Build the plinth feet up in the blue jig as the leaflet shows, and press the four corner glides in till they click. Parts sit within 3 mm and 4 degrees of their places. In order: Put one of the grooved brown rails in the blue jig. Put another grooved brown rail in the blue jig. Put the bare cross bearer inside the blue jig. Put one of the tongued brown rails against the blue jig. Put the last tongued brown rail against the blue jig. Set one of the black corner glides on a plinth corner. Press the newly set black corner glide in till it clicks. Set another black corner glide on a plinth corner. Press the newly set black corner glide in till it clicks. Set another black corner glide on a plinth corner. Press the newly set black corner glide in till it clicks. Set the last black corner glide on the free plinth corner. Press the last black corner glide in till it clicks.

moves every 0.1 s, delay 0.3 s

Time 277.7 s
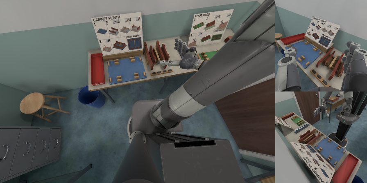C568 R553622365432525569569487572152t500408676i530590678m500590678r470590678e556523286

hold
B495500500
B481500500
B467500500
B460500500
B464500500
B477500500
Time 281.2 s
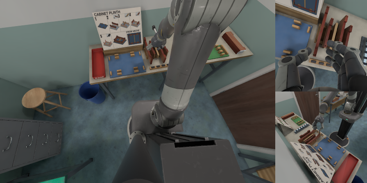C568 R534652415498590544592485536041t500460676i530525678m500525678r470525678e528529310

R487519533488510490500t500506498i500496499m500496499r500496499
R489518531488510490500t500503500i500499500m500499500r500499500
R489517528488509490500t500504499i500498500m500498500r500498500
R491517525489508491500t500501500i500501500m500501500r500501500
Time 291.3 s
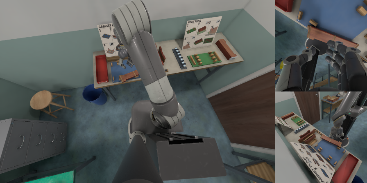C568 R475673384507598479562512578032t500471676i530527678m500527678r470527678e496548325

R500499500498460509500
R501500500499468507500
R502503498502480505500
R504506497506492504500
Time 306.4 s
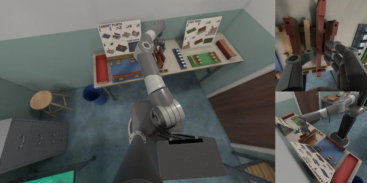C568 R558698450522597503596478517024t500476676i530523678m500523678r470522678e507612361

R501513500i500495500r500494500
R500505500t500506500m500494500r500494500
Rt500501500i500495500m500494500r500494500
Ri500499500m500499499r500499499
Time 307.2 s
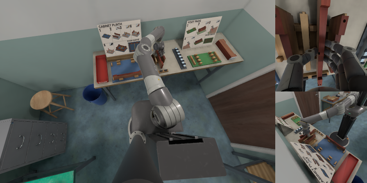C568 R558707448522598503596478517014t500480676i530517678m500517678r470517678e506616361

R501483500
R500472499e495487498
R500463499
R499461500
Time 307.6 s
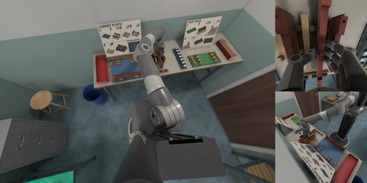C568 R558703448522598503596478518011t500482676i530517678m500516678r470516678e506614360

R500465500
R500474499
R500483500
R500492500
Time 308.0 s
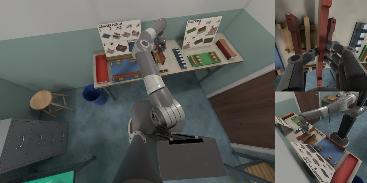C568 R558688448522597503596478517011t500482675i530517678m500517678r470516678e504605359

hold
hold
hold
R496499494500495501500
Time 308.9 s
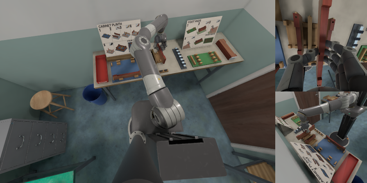C568 R555684443521598506593479530011t500482675i530517678m500517678r470516678e497598356

R483497476499481501500
R481497477499482501500
R479498480499482500500
R477499482499481500500e487482484
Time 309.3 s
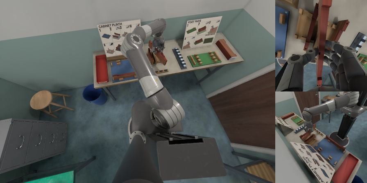C568 R549684434517598510582480553011t500482675i530517678m500517678r470516678e488588348

R473500483499481501500
R470500486499482501500
R464500491499482500500
R457500497499482500500
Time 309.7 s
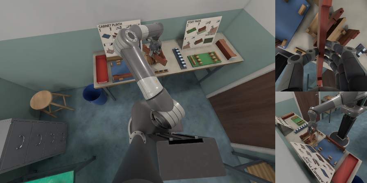C568 R538684425512598515561481577011t500482675i530517678m500517678r470516678e482579340

R451501502499482500500e488498488
R448502506499483500500e487504490
R446503509500484500500e488505492
R446502510500484501500e489506494
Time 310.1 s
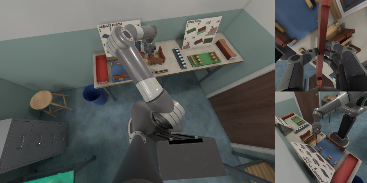C568 R523685423508598516540482590011t500482675i530517678m500517678r470516678e478575334

R446502509500484501500
R447502508500484500500
R446502508500483500500t500525488i500486494m500486494r500487495
R448502508500484501500
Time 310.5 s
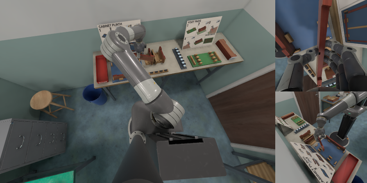C568 R496686428503598517513482598011t500482675i530517678m500517678r470516678e473578332

R456502507501484501500e496510501
R466504506501485501500
R475512503500492501500
R482519503
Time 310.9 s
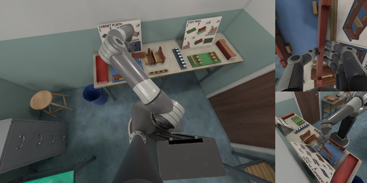C568 R474687432499598518488482598011t500482675i530517677m500516678r470516678e470582332

R490522502
R496518501
R500509500
hold
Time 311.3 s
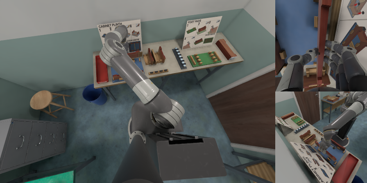C568 R466694433498598517481483597011t500482675i530517677m500516678r470516678e469589334

hold
R500499499
R500499499500499500500
hold
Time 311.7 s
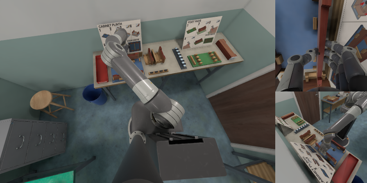C568 R466698434497598518481482597011t500482675i530517677m500516678r470516678e469590334

R501500500
R501503501
R501508501
R501513500
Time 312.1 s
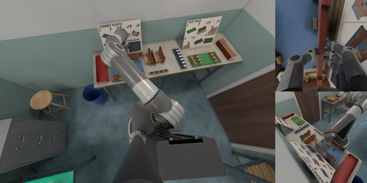C568 R466698434497598518481482596011t500482675i530517677m500516678r470516678e469590334

R500515499
R500513499
R501511500
R501509500
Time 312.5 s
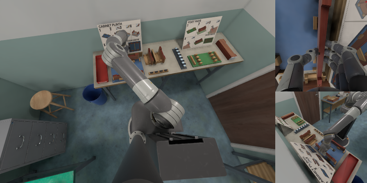C568 R466703434497598517481482597011t500482675i530517677m500516678r470516678e469593336

R499506499
R500501500500500499500
R500500499e497504499
R500500500
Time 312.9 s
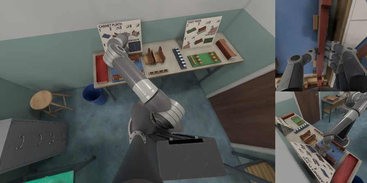C568 R466707434497598517481482597011t500482675i530517677m500516678r470516678e469596337

hold
hold
Rt500513495i500493498m500493498r500493498
Rt500499500i500499500m500499500r500499500
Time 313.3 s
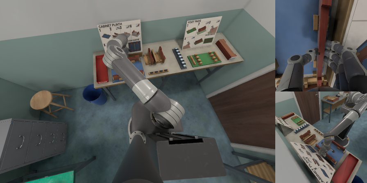C568 R466707434498598517481483597011t500482675i530517677m500516678r470516678e469597336

R500499500t500498500i500501500m500501500r500501500
R500497500t500498500i500503500m500503500r500503500
R501487500t500497500i500504500m500504500r500504500
R502474500t500501500i500500499m500500499r500500499
R505461501t500498500i500502500m500502500r500502500
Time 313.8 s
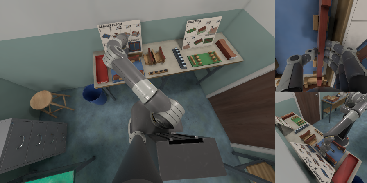C568 R466707434498598517481483597016t500479676i530519678m500518678r470518678e469596336

R510458502500501500500t500498500i500501500m500502500r500503500
R516472503498507501500
R521490504496514502500t500498500i500501500m500502500e506502507
R527500506496518502500
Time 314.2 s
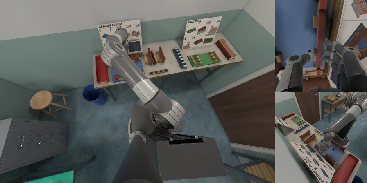C568 R468692434498598518481482597020t500477676i530521677m500521678r470520678e470587334

R531502507496518502500
R534501507496517502500i500501501
R535501507496517503500
R534501506496518503500
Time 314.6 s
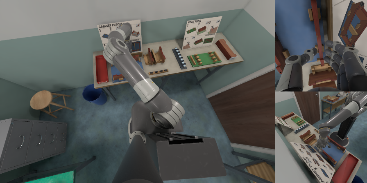C568 R479690436498599513506487599024t500476676i530522678m500522678r470522678e474588338

R533500506497518502500
R534500506497518502500e514508513
R534501506496517502500
R534502506496517502500
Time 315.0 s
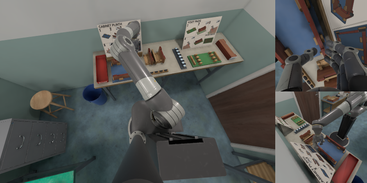C568 R495690439497600507536494593024t500476676i530523678m500523678r470522678e481589344

R534501506497518503500
R534500506497518503500
R534501507496517502500
R534502507496517502500
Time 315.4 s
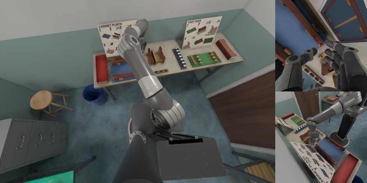C568 R510690441495600503560501580024t500476676i530523678m500523678r470522678e489592350

R534502506497518502500
R534501506497518503500e523512512
R534501506496517503500
R534502507496517503500
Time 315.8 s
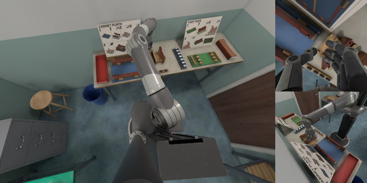C568 R522691443492600499577506563024t500476676i530523678m500523678r470522678e500596356

R533501506497517502500
R530501505497518502500
R525502505497517502500
R524507505498514502500
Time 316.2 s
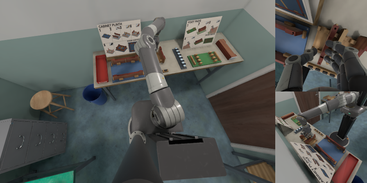C568 R538691446487599496592513537024t500476676i530523678m500523678r470522678e512601361

R521511504498510502500
R514516502499505501500
R507517501
R502511500
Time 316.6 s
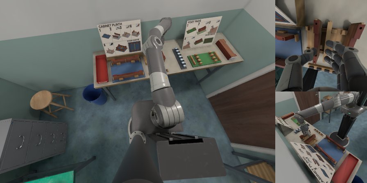C568 R548695448484598495597517518024t500476676i530523678m500523678r470522678e523607364

hold
hold
hold
R500512500
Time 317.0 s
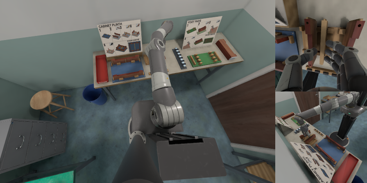C568 R549699448483598495597517517024t500476676i530523678m500523678r470522678e526610364

R500524500
R500527500
R500521501501500500500t500505500i500495500m500496500r500496500
R500513500i500494500r500495500
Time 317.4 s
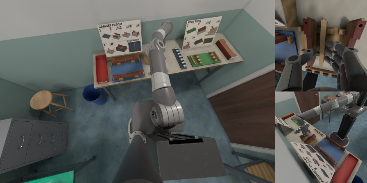C568 R549706448484599495597517518024t500476676i530523678m500523678r470522678e527613365

R500505500t500505500i500494500m500496500r500495500
Rt500502500i500494499m500496500r500495500
Rt500500499i500499500m500496501r500499500
Ri500500499m500495500
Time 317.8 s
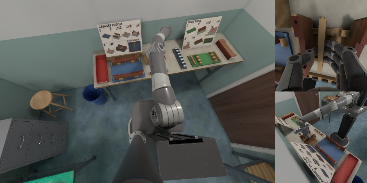C568 R549710449484599496597517518017t500479676i530518679m500519678r470519678e528616365

Rt500512496i500494498m500497498r500495498
R500498500t500522492i500489496m500492496r500490496
R500487500t500528487i500485494m500488494r500485494e495496500
R500474499t500526488i500484494m500486495
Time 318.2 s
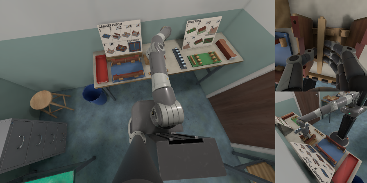C568 R549710449484599496597517518015t500478676i530517678m500517679r470517678e528616365

R499462499m500486494
R500457499
R501463500
R501474500
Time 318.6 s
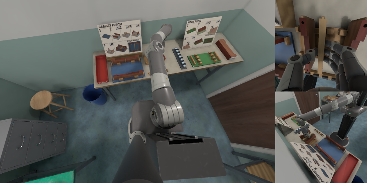C568 R549701448483599496597517518012t500482675i530517678m500517678r470517678e525611364

R500487500
R500495500
hold
hold
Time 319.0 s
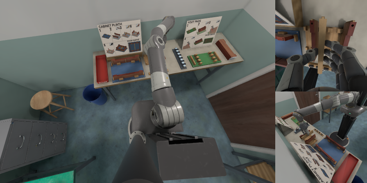C568 R549689448484599496597517518012t500482675i530517678m500517678r470517678e524604364

R492499491500500498500
R482497480501500496500
R471493471502500494500e440476481
R465492465502500492500
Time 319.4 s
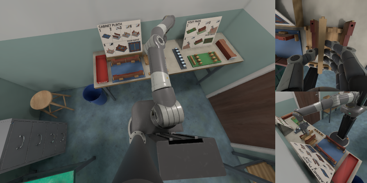C568 R547689447485599496597516517012t500482675i530517678m500517678r470517678e520602363

R461494466501500492500t500524489i500483493r500484494
R457495469500500493500
R454496473500500496500
R452496476e461493471
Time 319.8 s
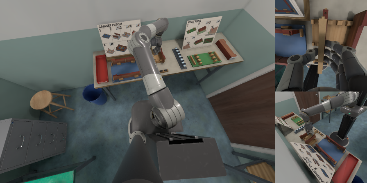C568 R534686433494600499598506518012t500482675i530517678m500517678r470517678e494592353

R451497479
R450499482
R450499483
R450498483e474501474
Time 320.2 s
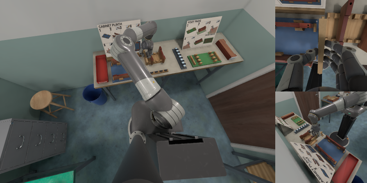C568 R512685423498600500598502517012t500482675i530517678m500517678r470517678e476588340

R450497483
R450498483
R451499483
R454499484
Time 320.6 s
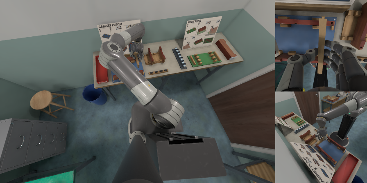C568 R490685416498600500598502517012t500482675i530517678m500517678r470517678e464587328

R464506488e486509484
R477515493e490514492
R490520497
R498518499
